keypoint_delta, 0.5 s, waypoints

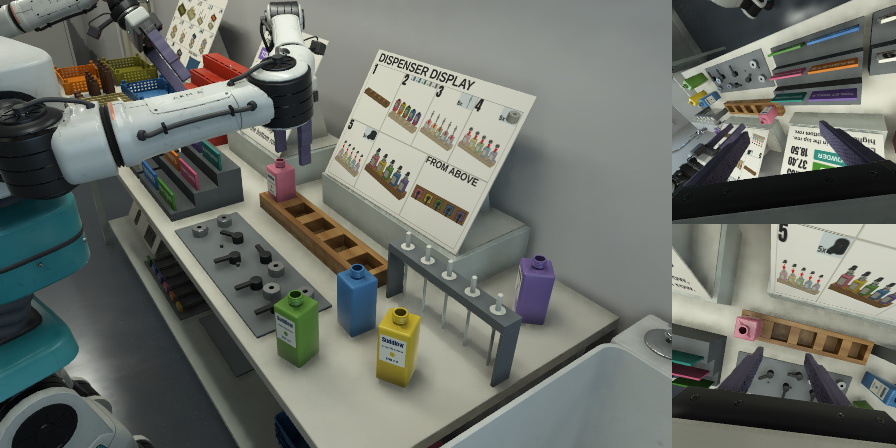R -91 440 1030, 1 100 1, 63 0 -78, 75. L -356 355 1237, 59 77 -22, -32 48 81, 128. Base. Camera 1445, 0 51 86, 100 0 0

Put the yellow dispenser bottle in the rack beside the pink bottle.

R550503380485501493513500500 L500500500499500500500500500 B500500500
